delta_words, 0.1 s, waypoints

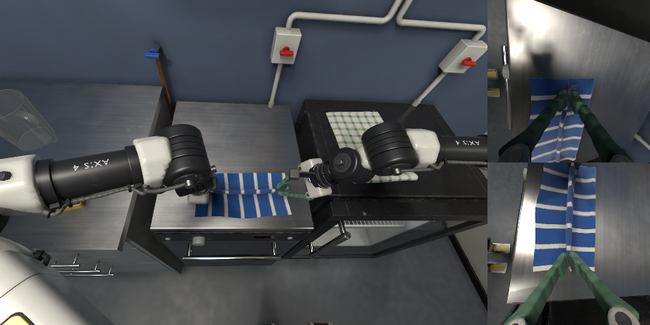R 167 618 308, -43 88 18, -24 -31 92, 2. L -78 621 298, -1 95 32, -2 -32 95, 2. Camera 1498, 6 84 55, 100 -7 0

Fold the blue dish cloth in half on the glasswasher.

R right 1 down 3 near 2 ccw 1 close 2 L right 1 down 4 near 2 tipaway 0 close 2
